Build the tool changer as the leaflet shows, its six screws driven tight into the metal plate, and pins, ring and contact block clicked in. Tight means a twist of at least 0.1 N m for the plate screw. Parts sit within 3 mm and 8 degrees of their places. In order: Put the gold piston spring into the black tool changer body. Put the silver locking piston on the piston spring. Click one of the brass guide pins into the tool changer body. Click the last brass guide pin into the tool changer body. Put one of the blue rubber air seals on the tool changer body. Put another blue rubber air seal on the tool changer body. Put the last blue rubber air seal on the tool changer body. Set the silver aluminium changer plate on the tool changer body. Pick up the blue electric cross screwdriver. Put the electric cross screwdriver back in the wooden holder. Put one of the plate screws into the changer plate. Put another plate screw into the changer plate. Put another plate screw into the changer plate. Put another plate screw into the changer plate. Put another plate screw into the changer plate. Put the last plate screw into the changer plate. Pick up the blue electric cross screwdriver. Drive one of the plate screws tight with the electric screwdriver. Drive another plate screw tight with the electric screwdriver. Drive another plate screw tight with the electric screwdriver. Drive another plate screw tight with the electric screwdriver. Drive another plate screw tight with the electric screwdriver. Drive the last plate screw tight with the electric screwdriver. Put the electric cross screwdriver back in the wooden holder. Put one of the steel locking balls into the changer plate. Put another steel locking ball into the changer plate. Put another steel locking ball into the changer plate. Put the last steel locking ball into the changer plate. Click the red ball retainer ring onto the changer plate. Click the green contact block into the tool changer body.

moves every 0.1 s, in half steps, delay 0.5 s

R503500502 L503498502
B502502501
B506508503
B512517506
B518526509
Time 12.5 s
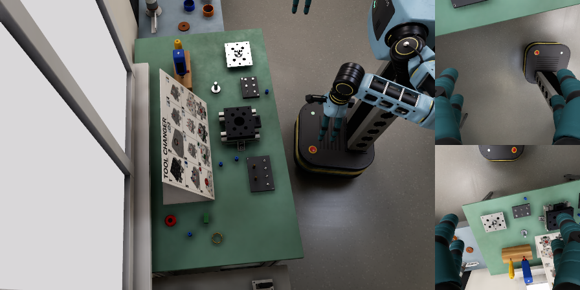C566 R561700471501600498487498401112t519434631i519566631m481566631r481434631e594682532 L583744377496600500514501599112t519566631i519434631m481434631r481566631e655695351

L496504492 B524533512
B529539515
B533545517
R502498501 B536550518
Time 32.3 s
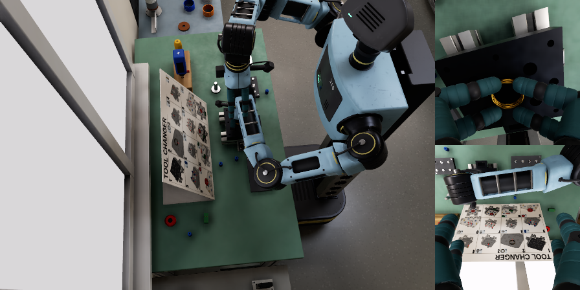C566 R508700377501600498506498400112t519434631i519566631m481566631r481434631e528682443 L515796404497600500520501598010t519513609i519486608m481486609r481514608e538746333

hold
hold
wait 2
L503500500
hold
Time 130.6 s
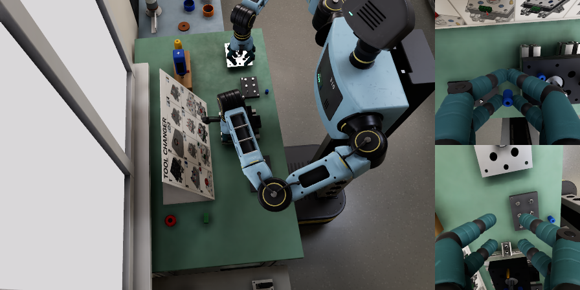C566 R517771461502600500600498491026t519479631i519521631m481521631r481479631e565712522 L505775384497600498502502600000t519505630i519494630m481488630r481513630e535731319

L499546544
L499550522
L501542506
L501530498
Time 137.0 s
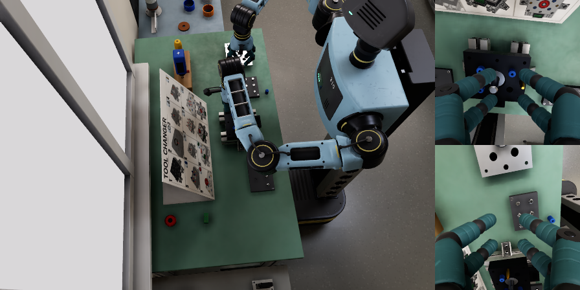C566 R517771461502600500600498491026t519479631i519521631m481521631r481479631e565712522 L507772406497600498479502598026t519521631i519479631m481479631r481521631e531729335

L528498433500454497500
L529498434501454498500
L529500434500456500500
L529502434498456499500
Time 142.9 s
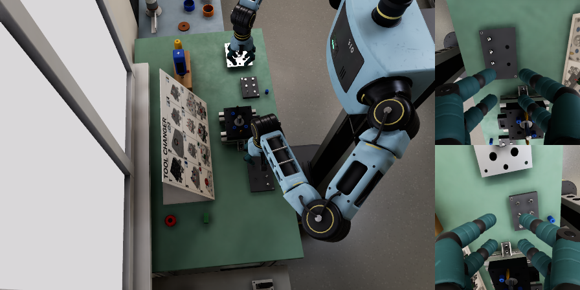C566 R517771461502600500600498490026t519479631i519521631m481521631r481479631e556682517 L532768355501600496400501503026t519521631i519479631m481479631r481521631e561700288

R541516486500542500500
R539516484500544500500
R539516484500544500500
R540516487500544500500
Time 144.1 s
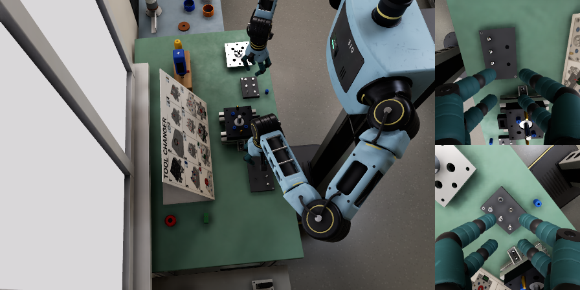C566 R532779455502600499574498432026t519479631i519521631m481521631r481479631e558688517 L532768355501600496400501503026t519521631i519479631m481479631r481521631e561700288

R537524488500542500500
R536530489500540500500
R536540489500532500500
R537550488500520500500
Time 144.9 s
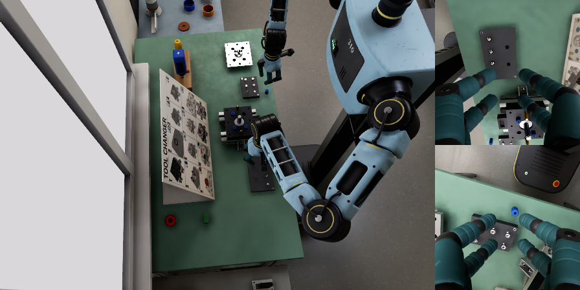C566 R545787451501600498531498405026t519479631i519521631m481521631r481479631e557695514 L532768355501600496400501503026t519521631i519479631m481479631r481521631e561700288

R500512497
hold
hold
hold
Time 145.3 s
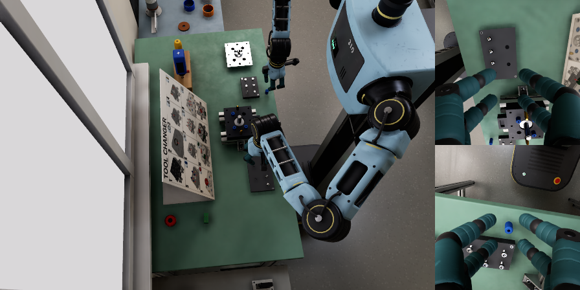C566 R549797450502600498525498403026t519479631i519521631m481521631r481479631e556700511 L532768355500600496400501503026t519521631i519479631m481479631r481521631e561700288

R502504501
R502510501
R503518500
R503524500
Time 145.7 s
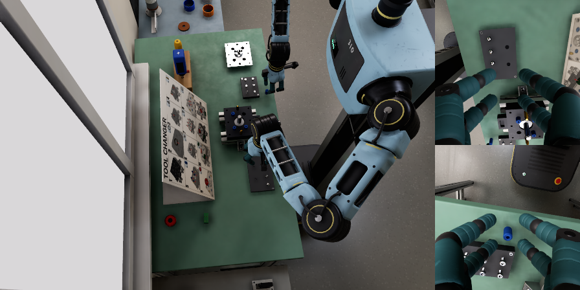C566 R549799449502600498525498403026t519479631i519521631m481521631r481479631e556701510 L532768355500600496400501503026t519521631i519479631m481479631r481521631e561700288

R503526500
R504522501
R506516499
R506510499
R503506500
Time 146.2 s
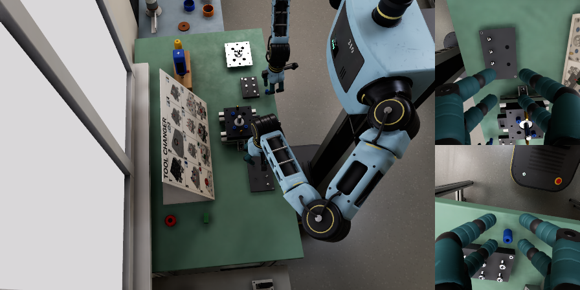C566 R549803449502600498525498403026t519479631i519521631m481521631r481479631e555703509 L532768355500600496400501503026t519521631i519479631m481479631r481521631e561700288

hold
hold
hold
R501498498
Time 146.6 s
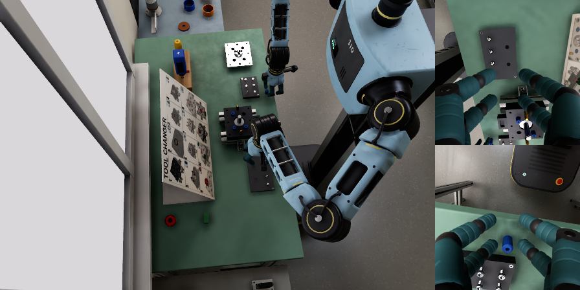C566 R549805449502600498525498403026t519479631i519521631m481521631r481479631e555705508 L532768355500600496400501503026t519521631i519479631m481479631r481521631e561700288

R500496497
hold
R498496499
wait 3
Rt500505500i500496501m500495500r500505500
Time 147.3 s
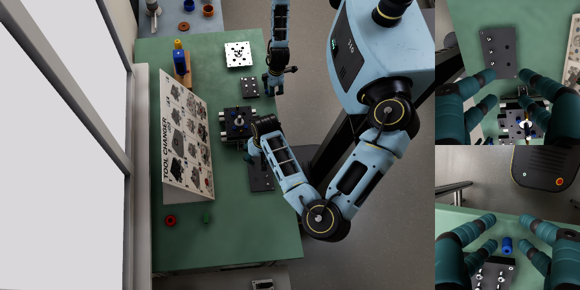C566 R549806449501600498525498403026t519479631i519521631m481521631r481479631e555705508 L532768355500600496400501503026t519521631i519479631m481479631r481521631e561700288

hold
Rt500505500i500496500m500495500r500506500
Rt500506500i500494500m500495500r500506500
Rt500505500i500494500m500495500r500505500
Rt500506500m500495500r500506500
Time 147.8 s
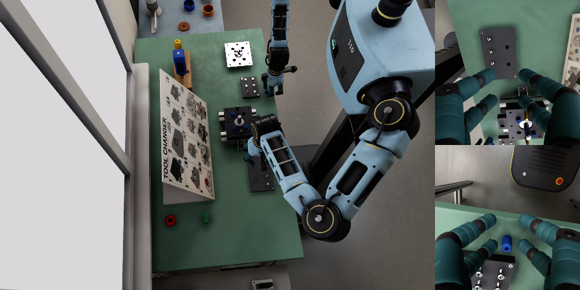C566 R549805449501600498525498403026t519479631i519521631m481521631r481479631e555705508 L532768355501600496400501503026t519521631i519479631m481479631r481521631e561700288

Rt500506500i500495500m500499500r500501500
Rt500506500i500494500
Rt500505500i500494500m500500499
Ri500494500
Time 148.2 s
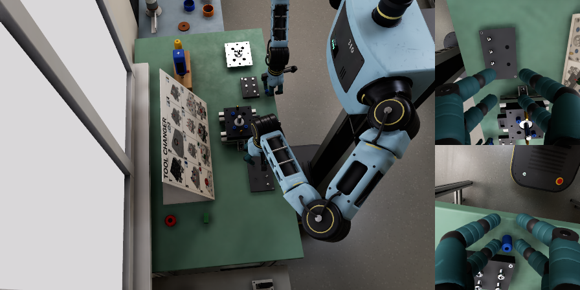C566 R549805449501600498525498403013t519486631i519516631m481515631r481486631e555705508 L532768355501600496400501503026t519521631i519479631m481479631r481521631e561700288

Rt500502499i500497499m500496499r500505498
Rt500505497i500493496m500490497r500510496
Rt500508496i500488494m500485495r500515494
Rt500509495i500486492m500484493r500517493
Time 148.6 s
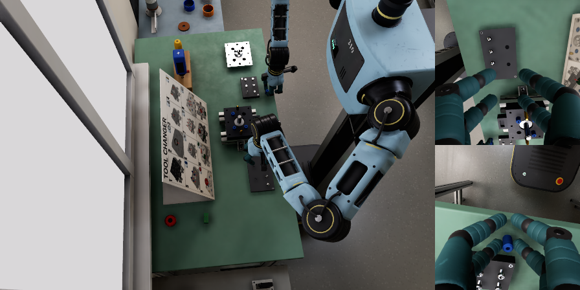C566 R549805449501600498525498403000t519493631i519510631m481514632r481486632e555705508 L532768355500600496400501503026t519521631i519479631m481479631r481521631e561700288

Ri500487493r500516493
hold
R503498500
R504490498
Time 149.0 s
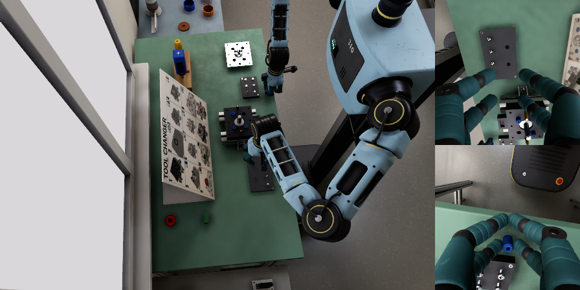C566 R549805449501600498525498403000t519495631i519507631m481513631r481487631e555705508 L532768355501600496400501503026t519521631i519479631m481479631r481521631e561700288

R502478497
R501458496
R499438494e500470517
R493428490500502500500
R486424482500504500500
R477426470500506500500
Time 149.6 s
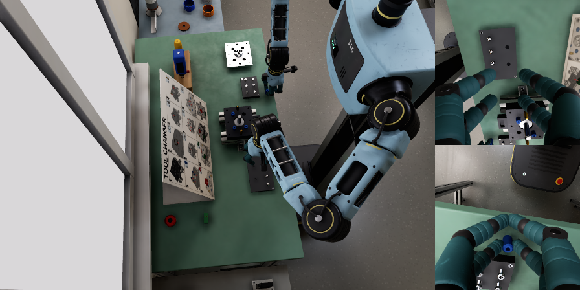C566 R549804449501600498525498403000t519496630i519507630m481513631r481488631e555704508 L532768355501600496400501503026t519521631i519479631m481479631r481521631e561700288

R469430462
R464438455500506500500
R458448449500506500500
R456462442500506500500
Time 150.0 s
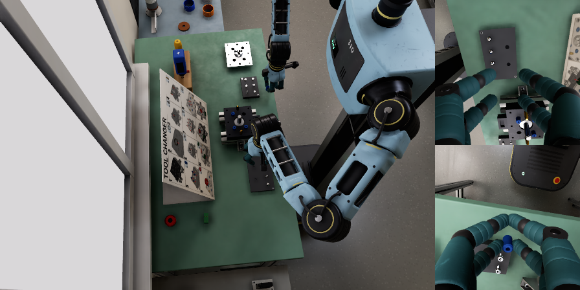C566 R548794448501600498524498403000t519496630i519507630m481513631r481488631e555699511 L532768355501600496400501503026t519521631i519479631m481479631r481521631e561700288

R454476438500506500500
R453484432
R453490430499506502500e447514440
R452492427
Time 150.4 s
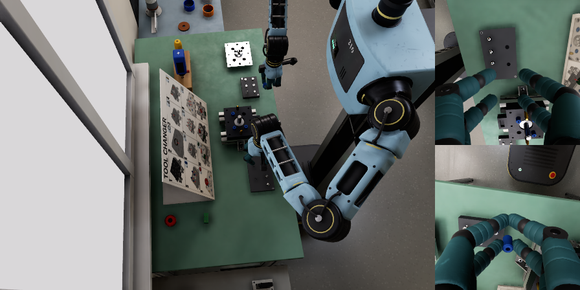C566 R542782441501600498521497402000t519496630i519507630m481513631r481488631e551697509 L532768355500600496400501503026t519521631i519479631m481479631r481521631e561700288

R454496428
R458508433
R464522445
R476532465
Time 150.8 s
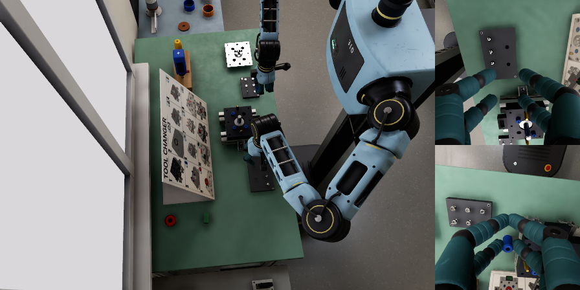C566 R534778431501600498518498402000t519496630i519507630m481513631r481488631e542700500 L532768355500600496400501503026t519521631i519479631m481479631r481521631e561700288

R488534483
R496528495
R501520498
hold
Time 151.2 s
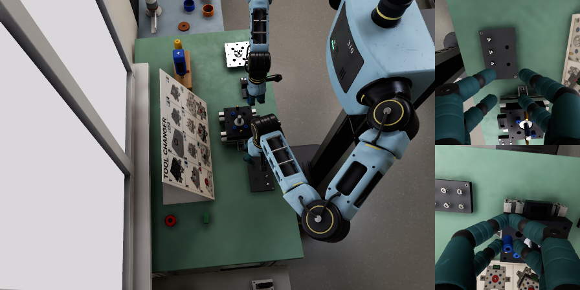C566 R526779418501600498516498401000t519496630i519507630m481513631r481488631e535703489 L532768355500600496400501503026t519521631i519479631m481479631r481521631e561700288

hold
hold
hold
hold
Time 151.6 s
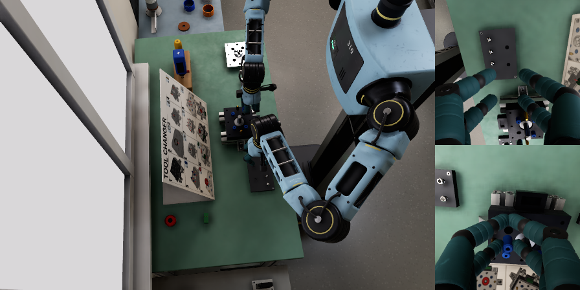C566 R523784415501600498516497401000t519496630i519507630m481513631r481488631e535706486 L532768355500600496400501503026t519521631i519479631m481479631r481521631e561700288

hold
R503500502
hold
hold
R502500501
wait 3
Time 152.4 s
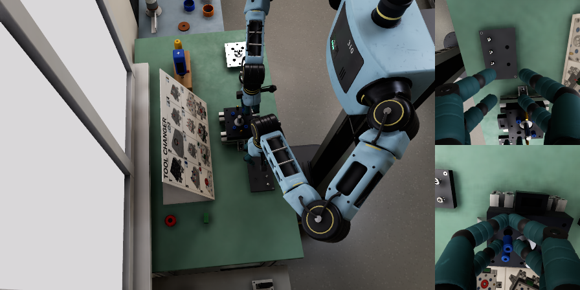C566 R523785415501600497516497401000t519496630i519507630m481513631r481488631e535706486 L532768355500600496400501503026t519521631i519479631m481479631r481521631e561700288

R500504500
R500508500
R501512498497500500500
R501514498
R503512500
R503508500
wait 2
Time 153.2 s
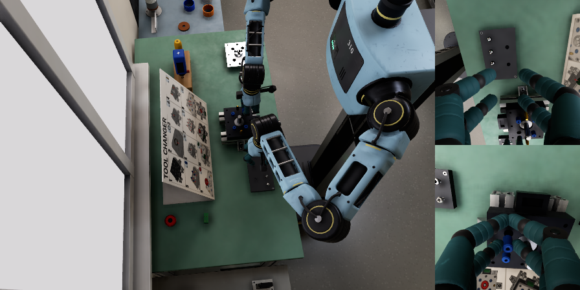C566 R523786415501600497516497401000t519496630i519507630m481513631r481488631e535707485 L532768355500600496400501503026t519521631i519479631m481479631r481521631e561700288

R503500500
hold
hold
hold
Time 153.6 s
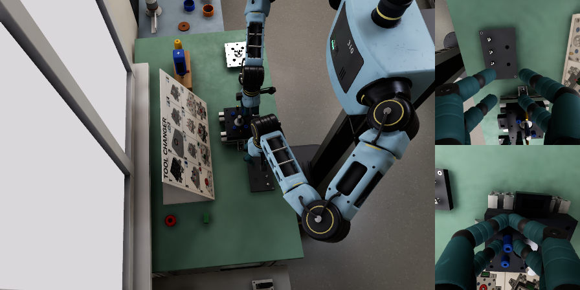C566 R523788415501600496516496401000t519496630i519507630m481513631r481488631e536707485 L532768355500600496400501503026t519521631i519479631m481479631r481521631e561700288

R503500502
hold
R505502504
hold
R503504502
R502504501
R503504500
R503504500
R502498501
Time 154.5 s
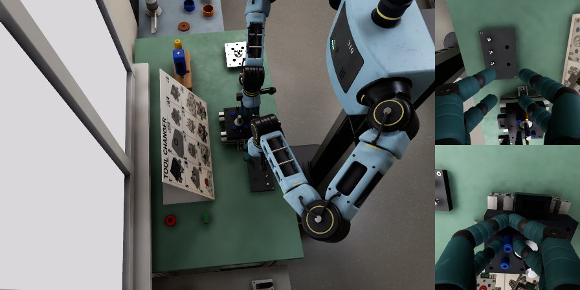C566 R523789415501600496516496401000t519496630i519507630m481513631r481488631e536708485 L532768355500600496400501503026t519521631i519479631m481479631r481521631e561700288

hold
hold
R503500500
hold
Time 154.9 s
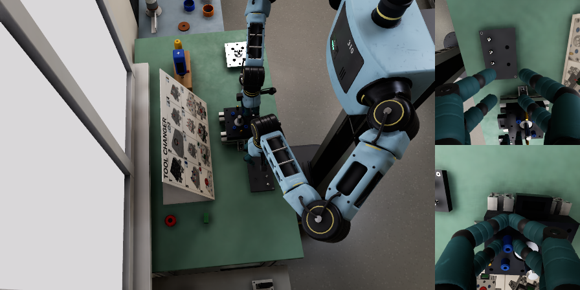C566 R523789415500600496516496401000t519496630i519507630m481512631r481488631e536708485 L532768355500600496400501503026t519521631i519479631m481479631r481521631e561700288

hold
hold
hold
hold
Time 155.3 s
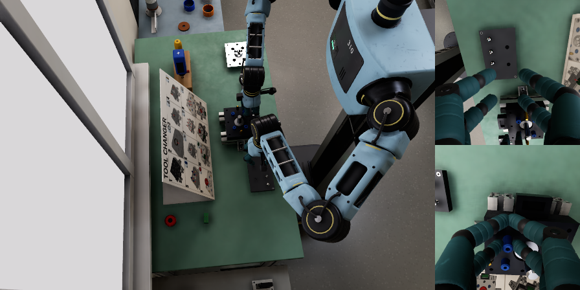C566 R523789415501600496516496401000t519496630i519507630m481512631r481488631e536708485 L532768355501600496400501503026t519521631i519479631m481479631r481521631e561700288

hold
R502502501
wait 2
R502502501
hold
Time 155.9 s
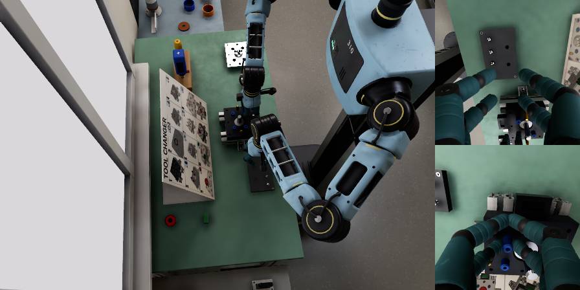C566 R523789415500600496516496401000t519496630i519507630m481512631r481488631e536708485 L532768355501600496400501503026t519521631i519479631m481479631r481521631e561700288

hold
R502502501
R500502500
hold
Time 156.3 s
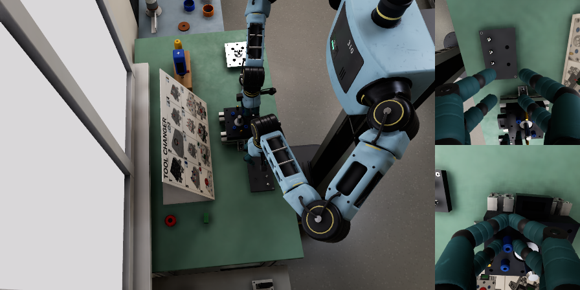C566 R523789415501600496516496401000t519496630i519507630m481512631r481488631e536708485 L532768355500600496400501503026t519521631i519479631m481479631r481521631e561700288

hold
hold
R502500501t500507497i500488494m500486494r500515494
Rt500499499i500497497m500493497r500507496
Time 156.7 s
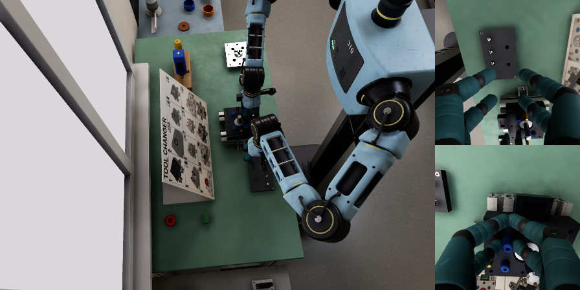C566 R523790415501600496516496401000t519496630i519507630m481512631r481488631e536708485 L532768355500600496400501503026t519521631i519479631m481479631r481521631e561700288

Rt500488501i500508500m500503500r500496499
Rt500484501i500514501m500508500r500491500
Rt500486501m500509500r500491500
hold
Rt500496500m500503500r500497500
Rt500499500
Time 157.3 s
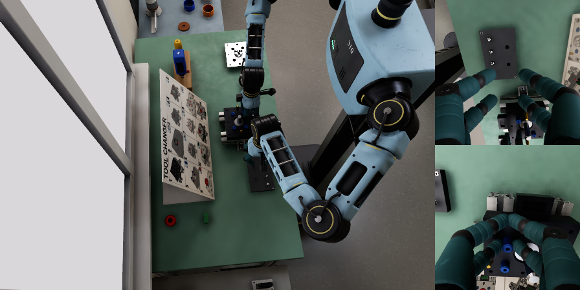C566 R523790415501600496516496401000t519493630i519508630m481513631r481487631e536708485 L532768355500600496400501503026t519521631i519479631m481479631r481521631e561700288

R503500500
hold
hold
R502488501
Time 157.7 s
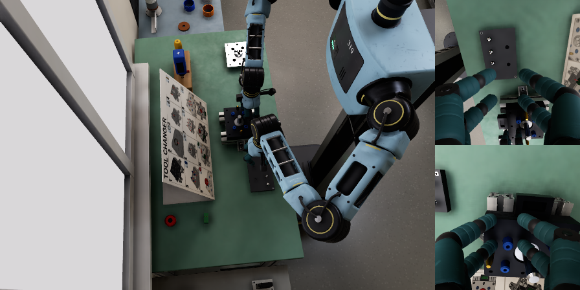C566 R523790415501600496516496401025t519479631i519521631m481521631r481479631e536708485 L532768355500600496400501503026t519521631i519479631m481479631r481521631e561700288

R502476501
R499452504
R499434512
R496434539
R494446565
R492470591500502500500
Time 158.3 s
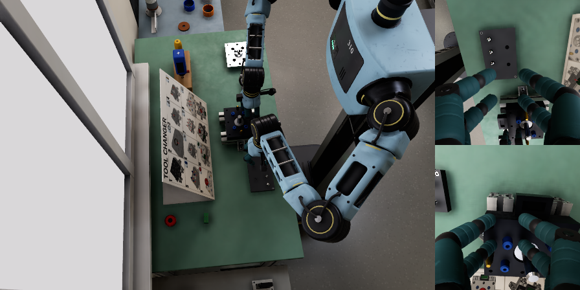C566 R523788415500600496516496401026t519479631i519521631m481521631r481479631e536708485 L532768355501600496400501503026t519521631i519479631m481479631r481521631e561700288

R489486604500504500500
R492496611
R496498612501504498500
R496498612501506498500
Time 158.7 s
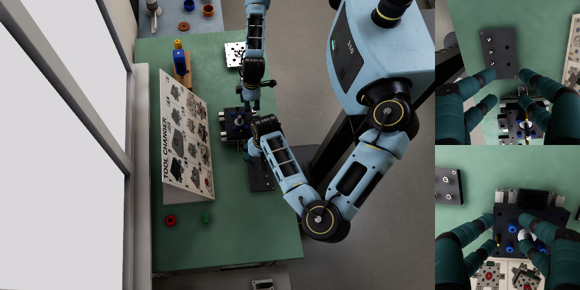C566 R522778420500600496516496401026t519479631i519521631m481521631r481479631e537702492 L532768355501600496400501503026t519521631i519479631m481479631r481521631e561700288

R493498612
R489500612503506500500
R489502612
R489504609503504500500
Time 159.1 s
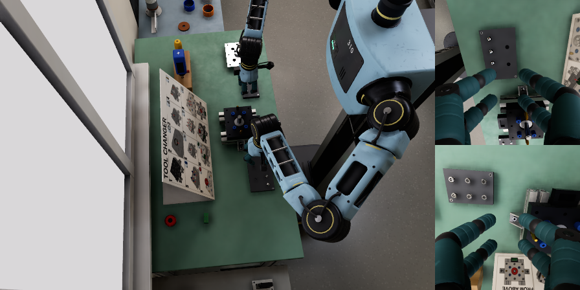C566 R520776439500600495514496401026t519479631i519521631m481521631r481479631e546695506 L532768355501600496400501503026t519521631i519479631m481479631r481521631e561700288

R491504608502504501500
R490504610502504501500
R492504614502504501500
R491508613503504500500
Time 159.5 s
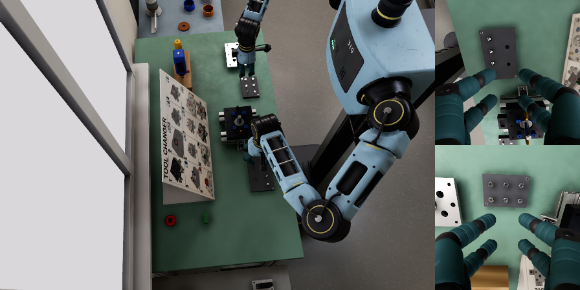C566 R519776458501600496511496401026t519479631i519521631m481521631r481479631e557689516 L532768355501600496400501503026t519521631i519479631m481479631r481521631e561700288

R491514608
R493532590
R495550566500502500500
R497558538
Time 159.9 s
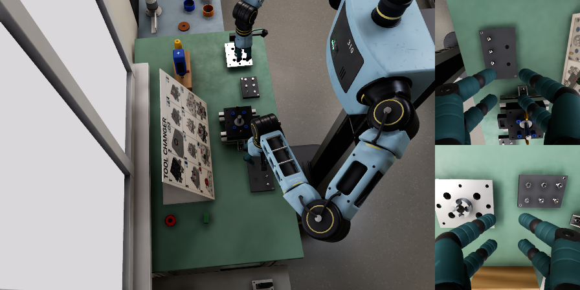C566 R517777478500600496509496400026t519479631i519521631m481521631r481479631e566683521 L532768355501600496400501503026t519521631i519479631m481479631r481521631e561700288

R500554517
R502540504e477514490
R503526500
R501512498
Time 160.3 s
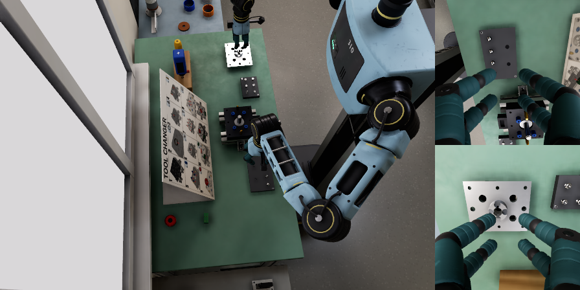C566 R515782494501600497508497400026t519479631i519521631m481521631r481479631e570682522 L532768356500600496400501503026t519521631i519479631m481479631r481521631e561700288

hold
hold
hold
hold
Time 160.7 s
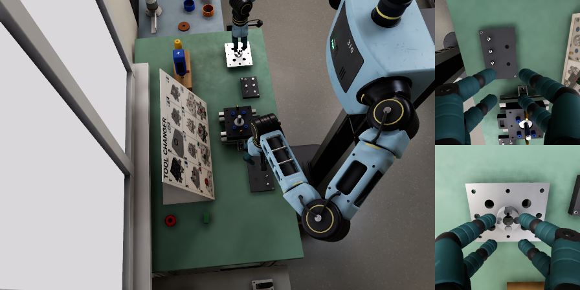C566 R515791497501600497507496400026t519479631i519521631m481521631r481479631e566685521 L532768356500600496400501503026t519521631i519479631m481479631r481521631e561700288

hold
R504498495
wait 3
R503502500t500495500i500505500m500505500r500495500
R501508498
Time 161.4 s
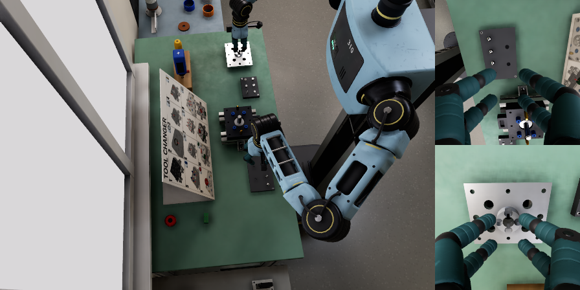C566 R515791496501600497507497400026t519479631i519521631m481521631r481479631e566685520 L532768356501600496400501503026t519521631i519479631m481479631r481521631e561700288

R501518498m500504500r500496500
R500526497
R498530499
R498530499
R501526498
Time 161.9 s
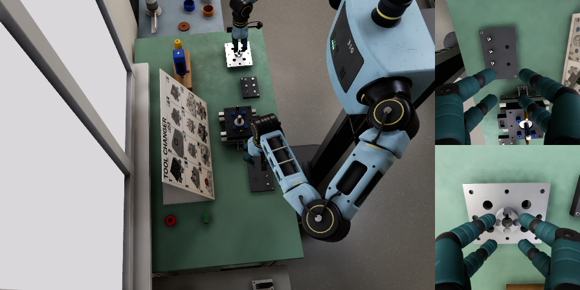C566 R515792496501600497507497400030t519477631i519523631m481523631r481477631e565685520 L532768356500600496400501503026t519521631i519479631m481479631r481521631e561700288

R501522498
R502514497
R503508500
hold
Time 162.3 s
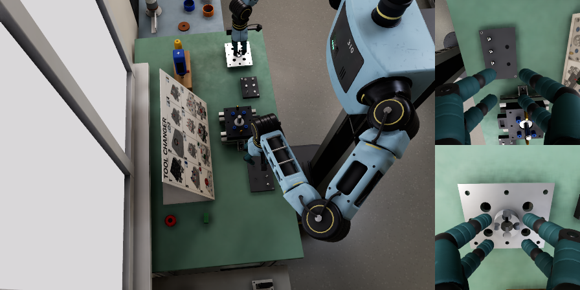C566 R515796496501600497507497400035t519474631i519526631m481526631r481474631e563688519 L532768356500600496400501503026t519521631i519479631m481479631r481521631e561700288

hold
hold
hold
R504498498
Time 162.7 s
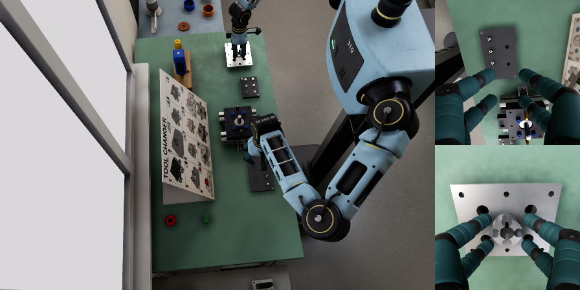C566 R514800496501600497507497400036t519474631i519526631m481526631r481474631e561690518 L532768356500600496400501503026t519521631i519479631m481479631r481521631e561700288

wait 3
Rt500505500i500494500m500495500r500505500
R503498500
Rt500505500m500495500r500505500
Rt500505500i500494500m500495500r500505500
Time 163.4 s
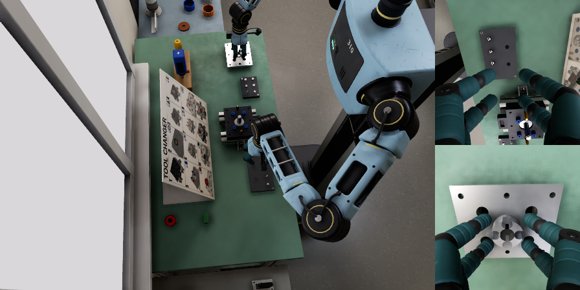C566 R515800496501600497507497400036t519474631i519526631m481526631r481474631e562690518 L532768356501600496400501503026t519521631i519479631m481479631r481521631e561700288

Rt500505500i500494500m500495500r500505500
Rt500505500i500494500m500495500r500505500
Rt500499500i500499500m500495500r500505500
Rt500505498i500491496m500492497r500508497
Rt500517493i500474488m500476489r500524489
